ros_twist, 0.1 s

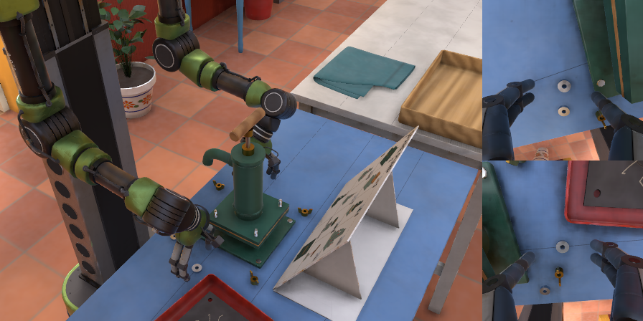R 417 -171 798, 0 -1 -100, 0 -100 1, 84, tips 0 -51 146, 12 49 147, -12 51 147. L 391 141 798, 0 1 -100, -43 -90 -1, 86, tips 0 53 145, 12 -50 146, -12 -51 146. Base. Camera 928 -741 1737, -42 64 -64, 84 54 -1

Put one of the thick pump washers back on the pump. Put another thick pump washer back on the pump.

right_twist: {linear: {x: 0.000, y: 0.000, z: 0.000}, angular: {x: 0.00, y: 0.00, z: 0.00}}
right_gripper: {position: 0.064}
right_thumb: {thumb_x: 0.000, thumb_y: 0.027, thumb_z: -0.040}
right_index: {index_x: 0.000, index_y: -0.030, index_z: -0.040}
right_middle: {middle_x: 0.000, middle_y: -0.029, middle_z: -0.040}
left_twist: {linear: {x: 0.002, y: -0.001, z: -0.011}, angular: {x: 0.00, y: 0.00, z: 0.00}}
left_gripper: {position: 0.064}
left_thumb: {thumb_x: 0.000, thumb_y: -0.040, thumb_z: -0.052}
left_index: {index_x: 0.000, index_y: 0.037, index_z: -0.037}
left_middle: {middle_x: 0.000, middle_y: 0.031, middle_z: -0.051}
cmd_vel: {linear: {x: 0.000, y: 0.000}, angular: {z: 0.00}}
